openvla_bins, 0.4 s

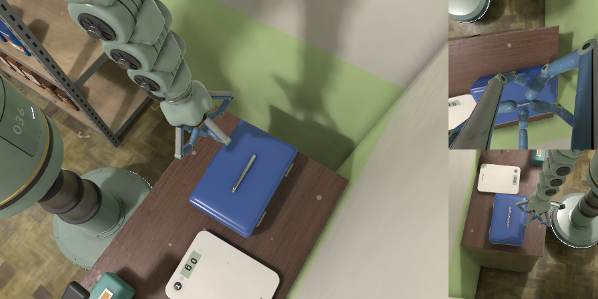R -42 -38 754, 20 33 92, 98 1 -21, 9, tips 0 0 192, 15 -5 133, 9 13 133, -9 13 133, -15 -5 133. Camera 828, -4 -39 -92

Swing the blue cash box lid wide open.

119 137 171 128 128 105 12 128 128 128 128 128 128 128 128 128 128 128 128 128 128 128
